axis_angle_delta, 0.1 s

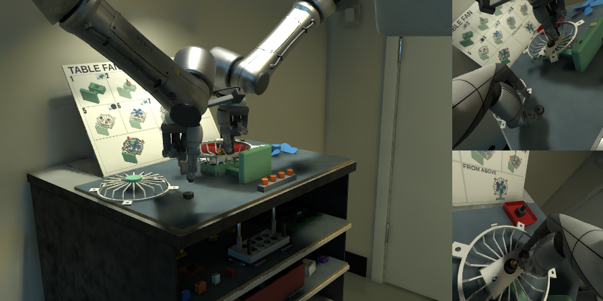R 631 -62 61, 0 -1 -100, 59 -81 1, 7, tips 16 33 134, 17 66 135, 7 47 70, -11 45 62. L 519 147 68, 0 0 -100, -95 30 0, 19, tips 14 -26 134, 16 -75 135, 7 -46 80, -11 -44 71. Camera -245 675 346, 75 -62 -25, -64 -77 -2

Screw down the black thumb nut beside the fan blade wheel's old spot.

right position: 0.3 0.1 0.0; rotation: 0.03 0.00 1.00 19.1; gripper: 0.8; thumb: 0.0 -0.1 0.0; index: 0.0 0.0 0.0; middle: 0.0 0.0 0.1; ring: 0.0 0.0 0.1
left position: 0.0 0.0 0.0; gripper: 1.9; thumb: 0.0 0.1 0.0; index: 0.0 0.1 0.0; middle: 0.0 0.0 0.0; ring: 0.0 0.0 0.0
